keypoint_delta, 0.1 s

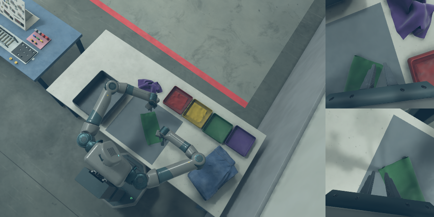R 105 2122 485, -1 100 0, -95 -1 31, 34. L 11 2113 759, 0 100 0, 73 0 68, 28. Base. Camera 2976, 5 94 34, 100 -5 0

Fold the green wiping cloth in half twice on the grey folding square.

R501502499499500498500500502 L480493490509500495491500504 B500500500
